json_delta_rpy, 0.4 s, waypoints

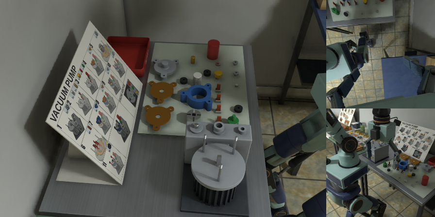R -29 -319 340, 0 0 -100, 0 -100 0, 138. Base. Camera 602 641 873, -4 -68 -73, -100 9 -2

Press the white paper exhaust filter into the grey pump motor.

{"arm": {"position": {"x": 14.9, "y": 0.9, "z": -3.6}, "rotation": {"roll": 0.0, "pitch": 0.0, "yaw": -2.3}, "grip": 0.96}, "base": {"forward": -0.2, "left": 0.0, "turn_left": 0.0}}
